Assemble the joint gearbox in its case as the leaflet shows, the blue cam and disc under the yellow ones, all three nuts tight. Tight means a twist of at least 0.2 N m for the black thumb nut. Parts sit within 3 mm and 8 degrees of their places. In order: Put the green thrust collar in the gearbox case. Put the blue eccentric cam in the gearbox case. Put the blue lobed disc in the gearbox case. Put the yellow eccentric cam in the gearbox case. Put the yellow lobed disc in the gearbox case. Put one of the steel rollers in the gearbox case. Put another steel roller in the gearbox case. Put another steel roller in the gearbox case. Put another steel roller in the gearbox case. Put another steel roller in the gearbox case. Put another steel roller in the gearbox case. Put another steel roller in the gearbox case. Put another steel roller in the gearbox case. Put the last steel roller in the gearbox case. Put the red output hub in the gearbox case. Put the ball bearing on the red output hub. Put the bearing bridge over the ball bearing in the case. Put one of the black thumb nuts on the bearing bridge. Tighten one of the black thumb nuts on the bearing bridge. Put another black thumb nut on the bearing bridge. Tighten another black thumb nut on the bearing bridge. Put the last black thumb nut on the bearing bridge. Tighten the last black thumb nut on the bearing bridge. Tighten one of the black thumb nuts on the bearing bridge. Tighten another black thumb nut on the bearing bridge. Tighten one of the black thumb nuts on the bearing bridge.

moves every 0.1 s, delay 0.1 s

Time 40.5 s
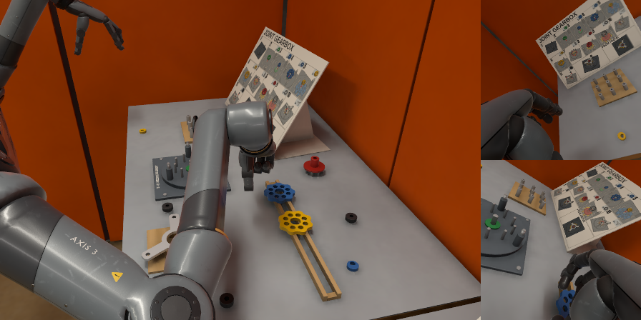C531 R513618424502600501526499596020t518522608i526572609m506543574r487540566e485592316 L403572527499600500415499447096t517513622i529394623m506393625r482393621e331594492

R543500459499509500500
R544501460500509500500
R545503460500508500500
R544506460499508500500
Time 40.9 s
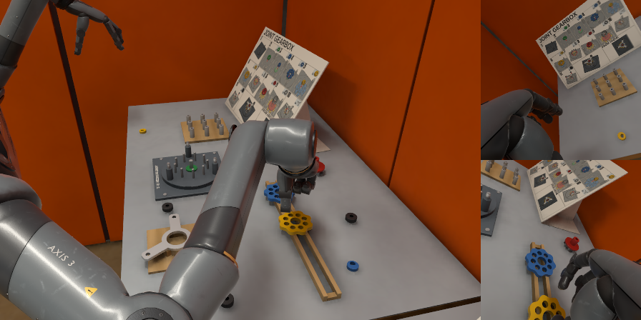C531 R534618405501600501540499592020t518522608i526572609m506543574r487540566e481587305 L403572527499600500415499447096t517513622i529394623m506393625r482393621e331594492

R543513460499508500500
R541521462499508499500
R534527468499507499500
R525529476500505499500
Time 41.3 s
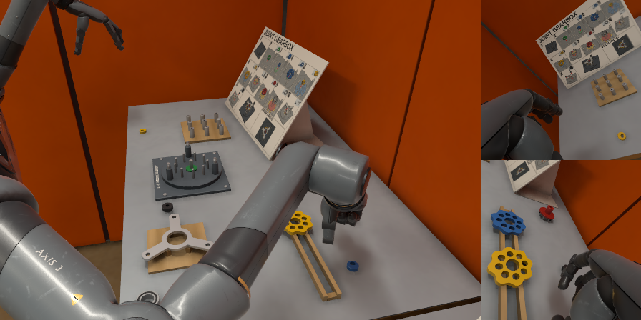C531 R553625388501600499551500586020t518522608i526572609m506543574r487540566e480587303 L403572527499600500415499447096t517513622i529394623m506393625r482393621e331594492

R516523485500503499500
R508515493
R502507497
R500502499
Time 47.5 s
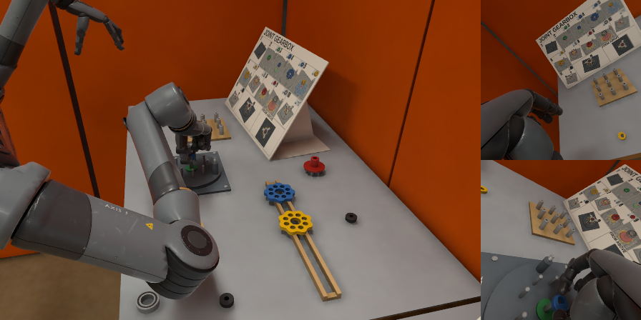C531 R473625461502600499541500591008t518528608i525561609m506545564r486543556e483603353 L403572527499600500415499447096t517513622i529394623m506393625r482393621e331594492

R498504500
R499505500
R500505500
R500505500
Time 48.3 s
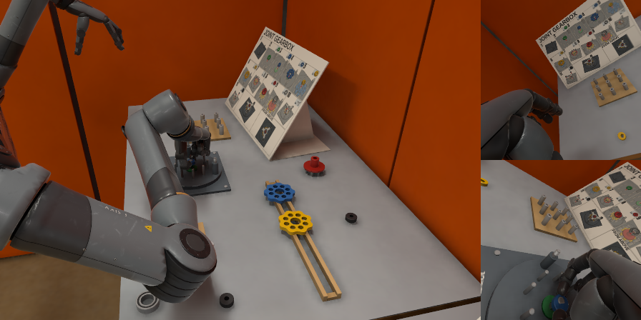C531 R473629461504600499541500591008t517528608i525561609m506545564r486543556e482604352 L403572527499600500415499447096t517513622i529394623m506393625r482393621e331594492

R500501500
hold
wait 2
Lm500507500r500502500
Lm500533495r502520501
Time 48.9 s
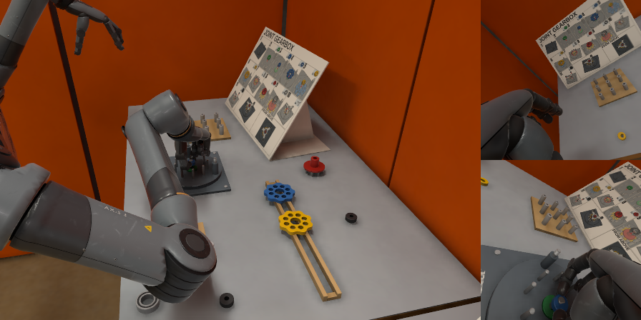C531 R473629461504600498541500591008t517528608i525561609m506545564r486543556e482604352 L403572527499600500415499447096t517513622i529394623m506395625r482393621e331594492

Lm500555474r504551488
Li500501500m500551458r505562459
Lm500528461r503543450
hold
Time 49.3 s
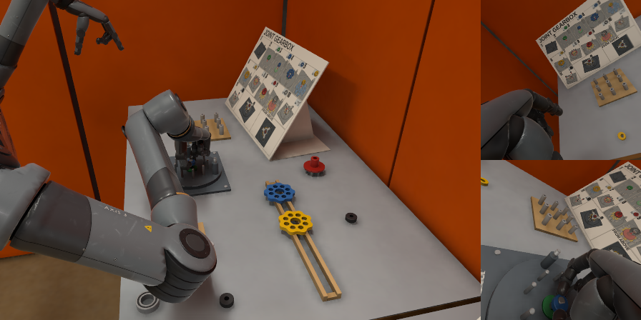C531 R473629461504600498541500591008t517528608i525561609m506545564r486543556e482604352 L403572527499600500415499447071t517513622i529395624m506455586r487459585e331594492

Lm500503492
Lm500500495r500500494
Rt501503499i500495498 L501500499t500497501i499508502m500500496r500499495
Rt500501499i500498499 L505500496500501500500t500492502i499510502e498497501
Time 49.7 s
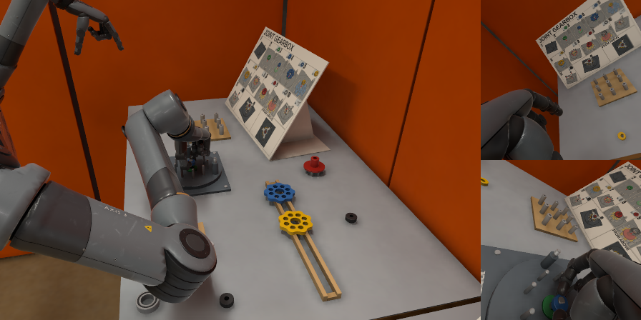C531 R473629461504600498541500591008t517528608i525561609m506545564r486543556e482604352 L403572527499600500415499447069t517512622i529397624m506456576r487460568e331594492

R500500500t500499500i500501500e502497500 L511500492500502500500t500496501i499507502e495492501
R500496499t500498500 L521500485500504500500t500483504i499518502m500500498r500500498e491482503
R501490497t500497500i500502500 L532499478500506500500t500495500i500501499m500499500r500499500e490474506
R505479489500501500500t500497500i500502500 L541500471500507500500t500485502i499511501m500500499r500500499e499472511
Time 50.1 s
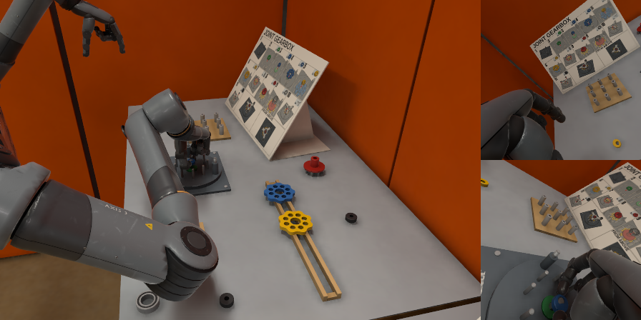C531 R473627460504600499541500591011t517526608i525563609m506545564r486543556e483603352 L412572521499600500413499452048t517499625i527413627m506456574r487460566e328587494

R509469479500502500500t500497500i500504500 L548500466500509499500t501473499i498522498m500500497r500500497e508472514
R515463465500503500500t500499500i500504500m500499504r500499503 L551499464500510499500t500505499i501494499m500500501r500500501e515470516
R520461453500505500500m500500506r500499505 L552499463500509499500t500500499i500499499m500501500r500500501
R523461445499505500500m500500506r500500506 L552500463500509499500t500510498i501490499m500500502r500500502e526466517
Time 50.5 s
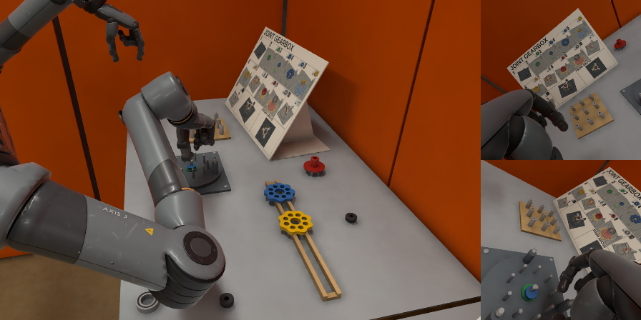C531 R478614449504600499545499590015t517524608i526567609m506544566r487542558e486600346 L430572508498600500407499462036t517490626i527417626m506456573r487460565e331576499

R524462441499505501500m500500506r500499505 L551499464500509499500t500507498i501494499m500500501r500500501e530464516
R524469442499506501500m500500505r500499505 L548499467499509498500t500511499i501489499e534474514
R523478445499506500500m500500504 L545499469499508498500e546500514
R519487452499504500500r500499503 L540500471500508498500t500504500e552513511
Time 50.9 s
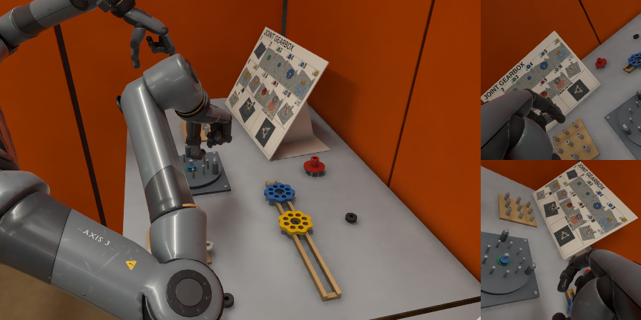C531 R489599422504600499553499585015t517524608i526568609m506544574r487541565e486594321 L453572492498600500403498476054t517502624i528406625m506456575r487460567e350562507

R516494461499503501500e483505469 L534500476500507499500i500499500
R515496467500503500500e475537497 L530500479500505499500
R514499466500504500500e465567529 L529501478500505499500
R518499460499504500500e457569546 L535499476500506499500
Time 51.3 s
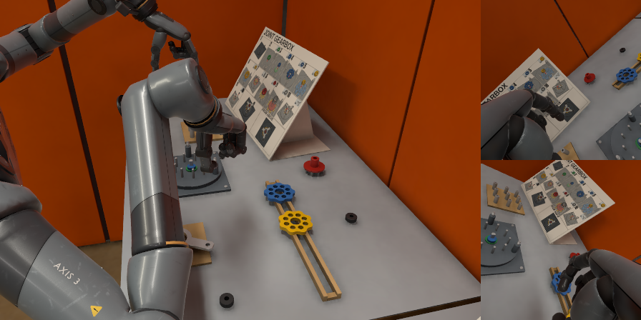C531 R496596406503600500557498582015t517524608i526568609m506544575r487540567e474608318 L467573482499600500401499484055t517502624i528405625m506456575r487460567e368566509

R520501454499505501500e459550543 L539500474500507499500
R522502449498506501500e472525517 L543506470500508499500
R524502443498506501500e485506486 L547514465500509499500
R524503439499506501500e490495458 L550523463500509499500
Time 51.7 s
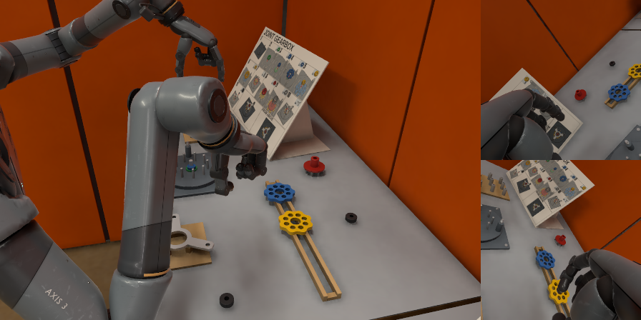C531 R503596390503600499561499579015t517524608i526568609m506544575r487540567e463622328 L486575470499600500400499496055t517502624i528405625m506456575r487460567e389568506

R501499496500501500500 L485493510500497500500
R502498496
R501498496e499502506 L481491510
R505499496501500500500e499502507
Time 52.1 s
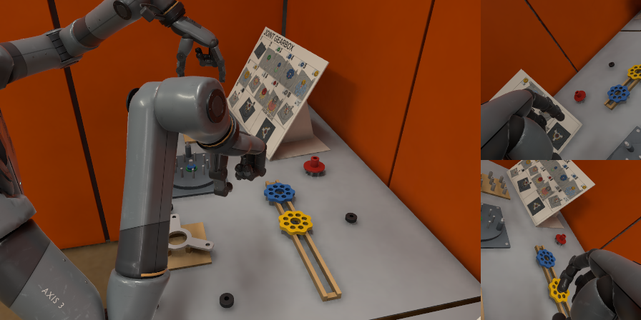C531 R502595390503600499562499579015t517524608i526568609m506544575r487540567e462622329 L481573472499600500400499494055t517502624i528405625m506456575r487460567e385568507

R504501498e500499495 L504501499
R501500501499500501500e503498497
R502499501501500500500e500501506 L500499501
Re497502506
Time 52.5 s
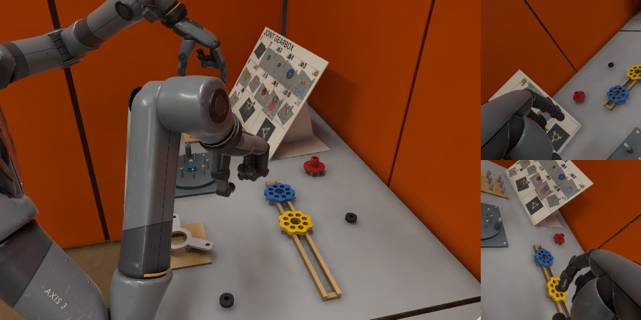C531 R504595389503600499562498579015t517524608i526568609m506544575r487540567e463621329 L482574472499600500400499494055t517502624i528405625m506456575r487460567e385567507

hold
R499500502 L499499501
R500495500e499495503 L500493499e500493500
R500486500e499487502 L501485499e500485500
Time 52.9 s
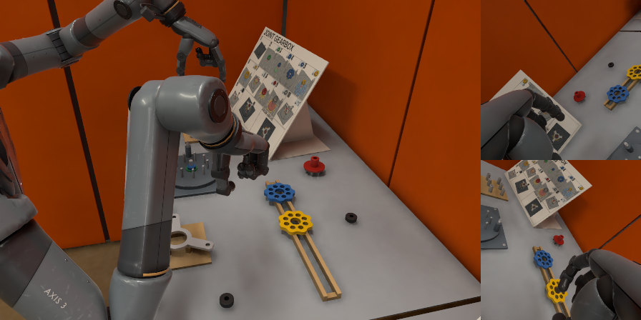C531 R503594390503600500562498579015t517524608i526568609m506544575r487540567e462621330 L481572472499600500400499494055t517502624i528405625m506456575r487460567e385566507

R500478500e501479502 L500479501e501479500
R499473500e504476503 L499474501e502477500
R500476500e502477501 L499476500e501478500
R500479500e501478500 L500478499e500478500
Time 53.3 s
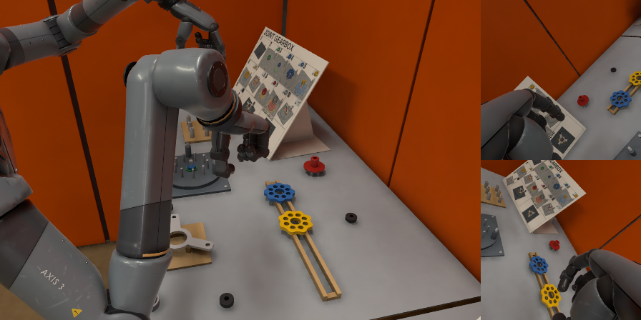C531 R503583390503600501561497579015t517524608i526568609m506544575r487540567e464612331 L481562472499600500400499494055t517502624i528405625m506456575r487460567e385557507

R500482499e499481500 L501481499e500480500
R500482499e499481500 L501482500e501481500
R500481500e499481500 L500482500e500482500
R500483500e497481499 L499484500e499482500
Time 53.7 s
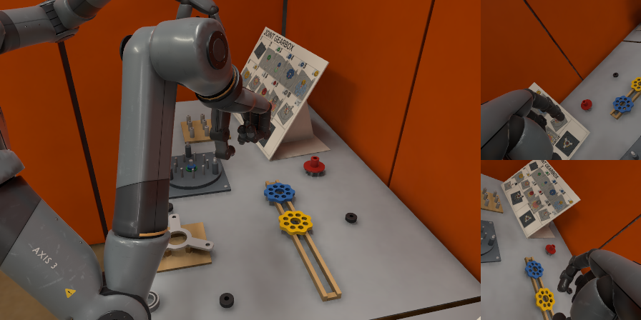C531 R504575390503600500562498579015t517524608i526568609m506544575r487540567e464603331 L482554472499600500400499494055t517502624i528405625m506456575r487460567e386548507

R500490500e494486497 L499490500e498486500
hold
hold
L501500500
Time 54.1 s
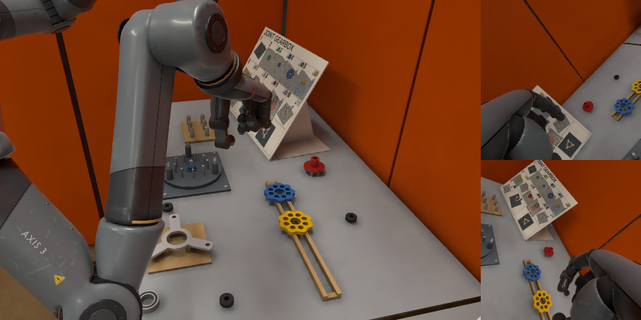C531 R504573390503600500561498579015t517524608i526568609m506544575r487540567e462600330 L481551472499600500400499494055t517502624i528405625m506456575r487460567e385545507

hold
hold
hold
hold
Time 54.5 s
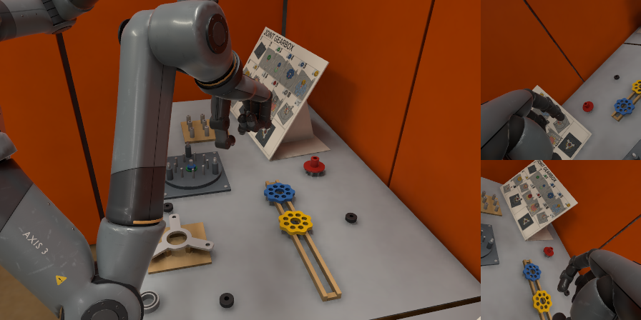C531 R504573390503600500562498579015t517524608i526568609m506544575r487540567e462600330 L482551472499600500400499494055t517502624i528405625m506456575r487460567e385545507

hold
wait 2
R503503495e499498489 L504504497
R508507488499501500500e498496475 L510509492500502500500
R517514477e493492459 L520517485500504500500
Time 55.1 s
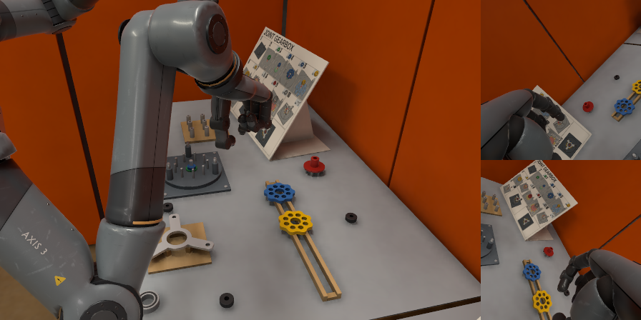C531 R504574388503600500562498579015t517524608i526568609m506544575r487540567e462599325 L483552472499600500400499494055t517502624i528405625m506456575r487460567e387546507

R526519467500502500500e487490451 L530525478501505500500
R533524459500503501500e481494461 L540532471501507499500
R537526453500503501500e480500476 L546536467500508499500
R538527451500503500500 L548538466500509499500
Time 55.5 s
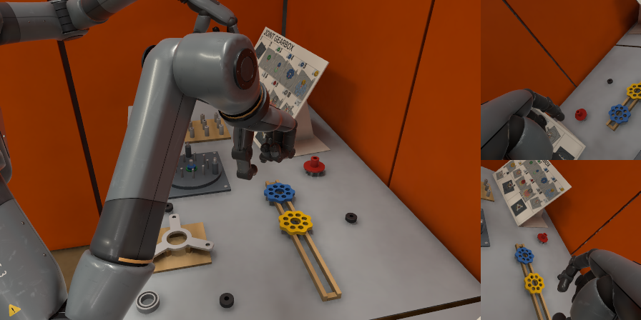C531 R516582373502600499564499577015t517524608i526568609m506544575r487540567e455596309 L497564461499600501400499503055t517502624i528405625m506456575r487460567e401551500

R538527452499503500500 L548539466500509499500
R534524457499503500500 L546538465500509499500
R528521464 L543538467500508499500
R519515475500502499500 L536538473500506499500
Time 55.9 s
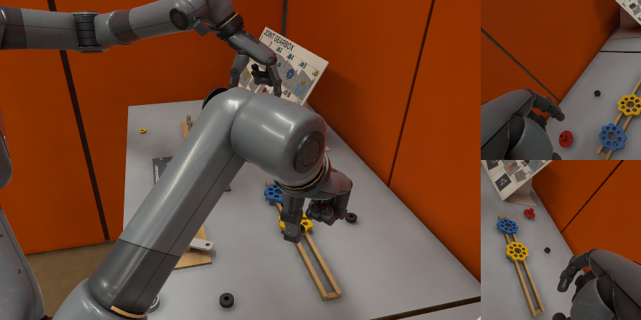C531 R532593353501600499567500574015t517524608i526568609m506544575r487540567e452596304 L517581446498600501401498517055t517502624i528405625m506456575r487460567e417555487

R511509485 L528538479500505498500
R504504494499501500500 L517537488500503498500
L508537495500502499500
L503538499
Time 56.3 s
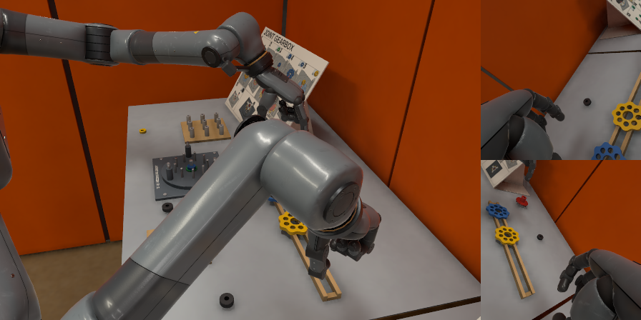C531 R536597347501600498568500573015t517524608i526568609m506544575r487540567e451595304 L528597439499600501403498523055t517502624i528405625m506456575r487460567e422561479

L501539500
L501538500e496513496
R500500499 L501537501
L500533500
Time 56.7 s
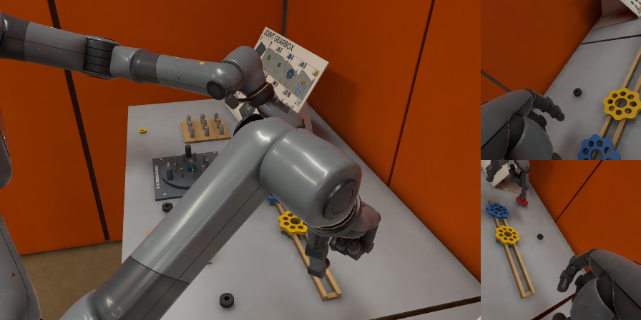C531 R536597348502600498568500573015t517524608i526568609m506544575r487540567e451595304 L529612438499600501403499524055t517502624i528405625m506456575r487460567e422565477

L500529499
L500520500
L499513500
hold
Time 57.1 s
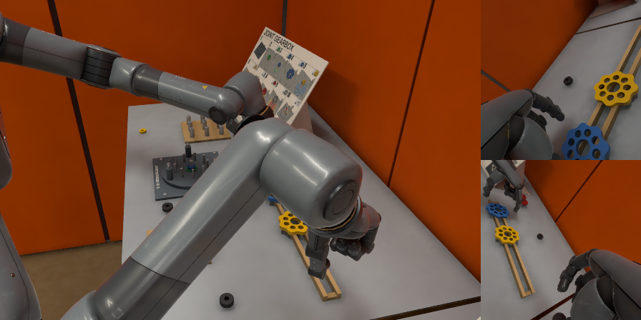C531 R536597348502600498568500573015t517524608i526568609m506544575r487540567e451595304 L529625438499600501403499524055t517502624i528405625m506456575r487460567e421570474

L500501501
hold
hold
L500502500
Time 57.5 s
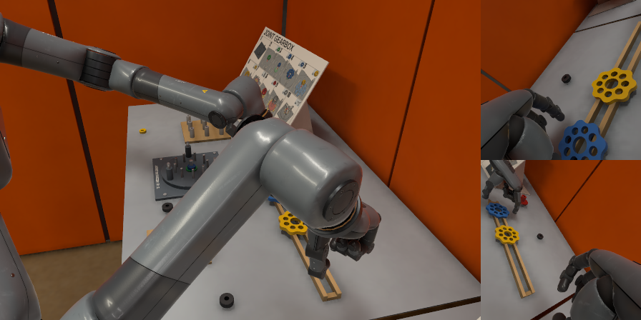C531 R536597347502600498568500573015t517524608i526568609m506544575r487540567e451595304 L529626439499600501403499523055t517502624i528405625m506456575r487460567e421571474

L499504500499500499500
L499508500
L499511501
L499510500
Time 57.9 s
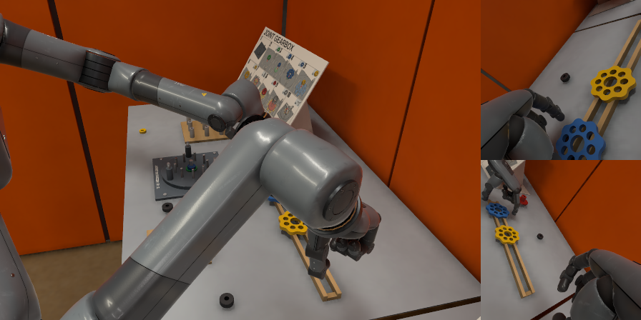C531 R536597348502600498568500573015t517524608i526568609m506544575r487540567e451595304 L529629439500600500403500523055t517502624i528405625m506456575r487460567e420572473

L500506500
L500503500
hold
hold
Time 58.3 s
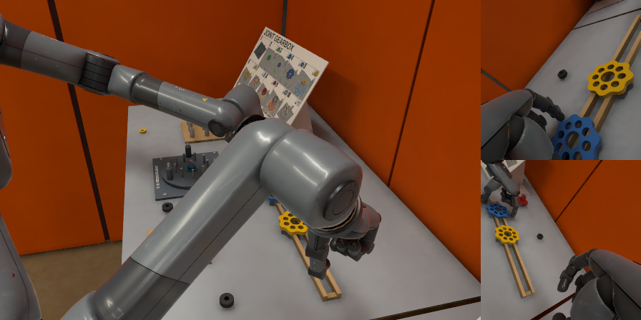C531 R536597348502600498568500573015t517524608i526568609m506544575r487540567e451595304 L529631439500600500403500523055t517502624i528405625m506456575r487460567e420573473

hold
Lt500496500i500505500
hold
Lt500496500i500505500
Lt500497500i500505500
Lt500497500i500505500
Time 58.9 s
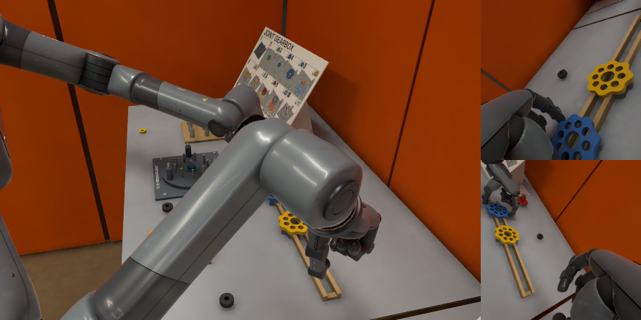C531 R536597347502600498568500573015t517524608i526568609m506544575r487540567e451595304 L529631439500600500403500523047t517498624i527411625m506456575r487460567e420573473

Lt500497500i500505500
Lt499500500i500501500
Lt500494500i500507500m500500499r500500499
Lt501485500i499515499m500500497r500500497
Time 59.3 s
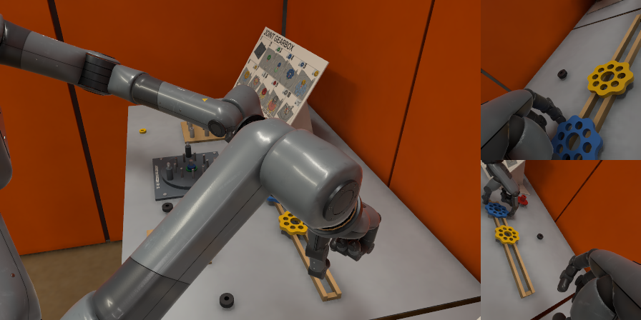C531 R536597347502600498568500573015t517524608i526568609m506544575r487540567e451595304 L529631439500600500403500523045t517497624i527414625m506456575r487460567e420573473

Lt501478499i498521498
L499498500m500500497r500500497
L499495500t502477498i498521497m500500497r500500497
L495488503500499500500t504478499m500500497r500500497
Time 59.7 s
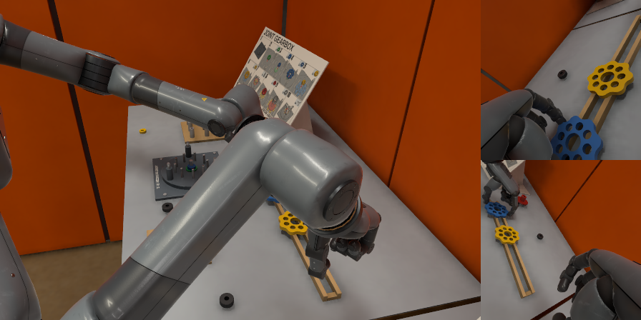C531 R536597347502600498568500573015t517524608i526568609m506544575r487540567e451595304 L528630439500600500403500523042t515495624i527416625m506456571r487460563e420573473

L488481506499496500500m500500497r500500497
L476475511499492500500m500500497r500500497
L463471516498489500500e469501532
L454471520498486501500m500500497r500499497e461501534
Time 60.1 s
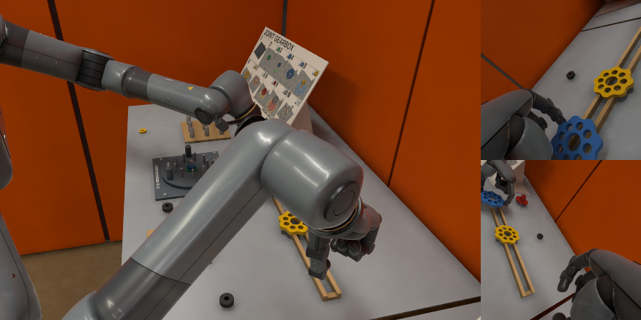C531 R537597347501600498568500573015t517524608i526568609m506544575r487540567e451595304 L521621442501600499401501515042t516495624i527416625m506456567r487460559e415573479

R499499501 L447477523497483501500e455504531
L445485524497482501500
L445491523497482501500m500499498r500499499
R500500499 L446499522497482501500
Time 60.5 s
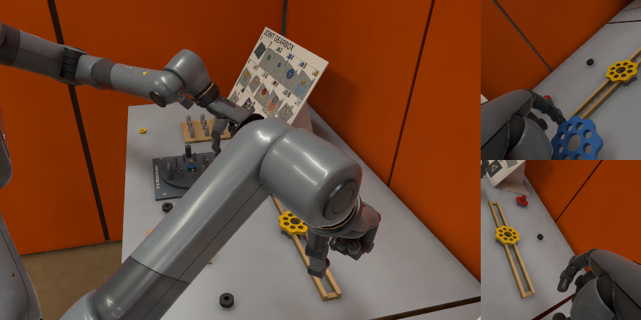C531 R536597348501600498568500573015t517524608i526568609m506544575r487540567e451595304 L499612452502600495400501490042t516495624i527416625m506456565r487459557e395575493

L447507522498482501500
L453514520498485501500
L463520517498488501500
L475522512499492501500t505478499r500499500
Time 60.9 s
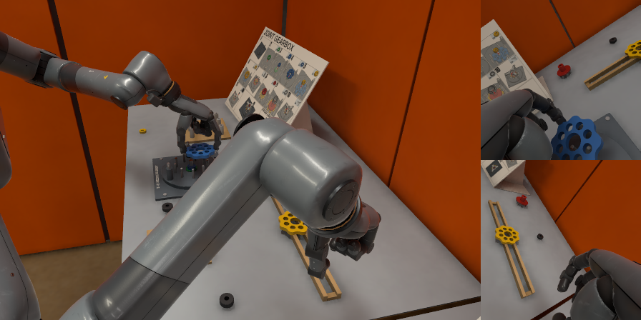C531 R536597347502600498568500573015t517524608i526568609m506544575r487540567e451595304 L476617461503600492407500464043t516495624i527416625m506455563r486458556e369578497

L487517506500496501500
L495510502500498501500
L498504501
hold
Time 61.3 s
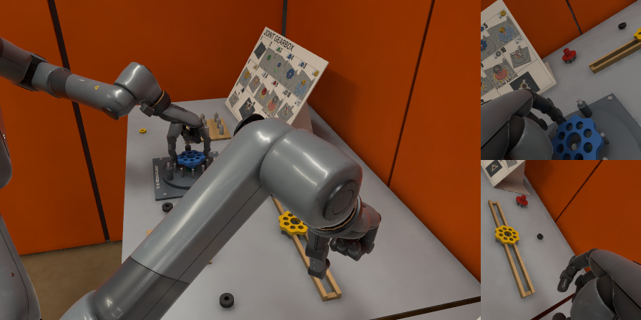C531 R536597347501600498568500573015t517524608i526568609m506544575r487540567e451595304 L472622463503600492408500460043t517495624i527416625m506455563r486457556e365580497

hold
hold
L500500500501501501500
L500500501502502501500e503495503
L500500501504502501500
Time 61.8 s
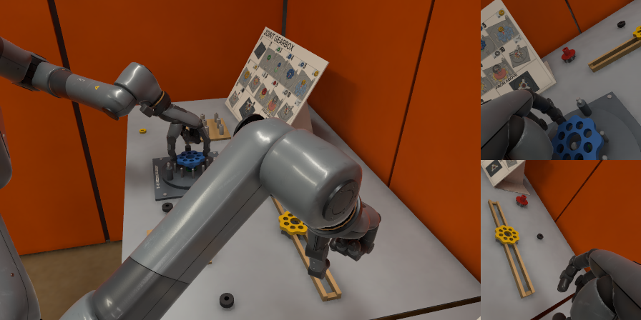C531 R536597347502600498568500573015t517524608i526568609m506544575r487540567e451595304 L472622463502600493408499462043t518495624i527416625m506455563r486457556e366579497

L501499502504502501500
L501501501503502501500
L500504500
L500505500
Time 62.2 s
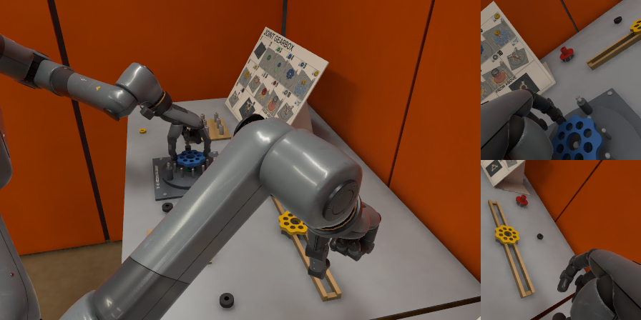C531 R536597347502600498568500573015t517524608i526568609m506544575r487540567e451595304 L472623464500600498407500464043t518495624i527416625m506455563r486457556e367578498

L500506500
L500506500t502478498
L500506500
L500505500
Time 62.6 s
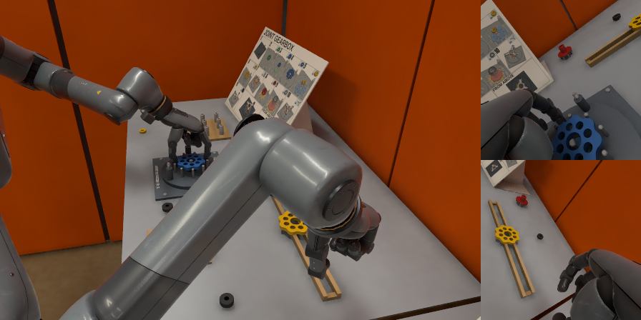C531 R536597347502600498568500573015t517524608i526568609m506544575r487540567e451595304 L472625464501600498407500464043t517495624i527416625m506455563r486457556e367579497

L499504500
L499504500
L500504500
L500504500
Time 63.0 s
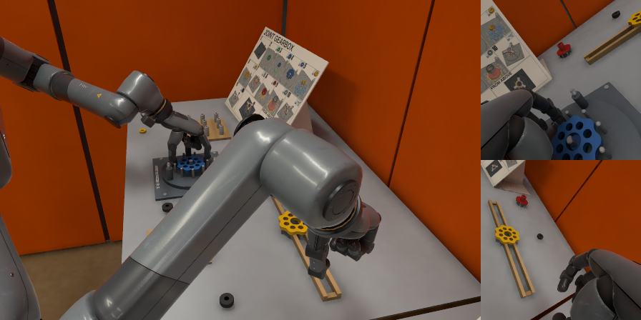C531 R536597347502600498568500573015t517524608i526568609m506544575r487540567e451595304 L472627464500600498407500464043t516495623i527416625m506455563r486457556e366580497

L500504500
hold
L500502500
hold
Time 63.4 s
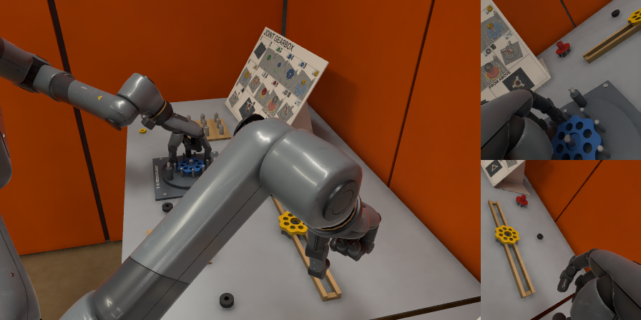C531 R536597347502600498568500573015t517524608i526568609m506544575r487540567e451595304 L472628464501600498407500464043t516495623i527416625m506455563r486457556e366580496

hold
hold
Lt502489500i499511499
Lt500501500i500501500
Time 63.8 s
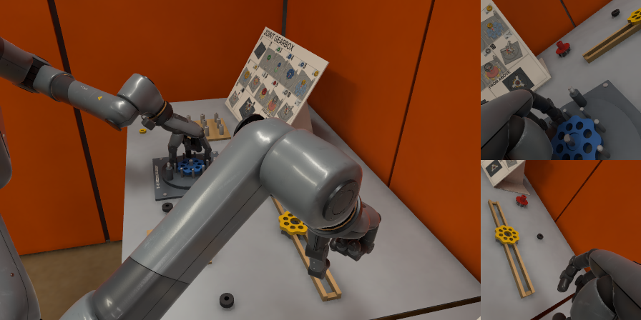C531 R536597347502600498568500573015t517524608i526568609m506544575r487540567e451595304 L472628464501600498407500464043t516495623i527416625m506455563r486457556e366580496

Li500499500
Lt500501500i500499500
Lt500501500i500498500
Lt500502500i500498500
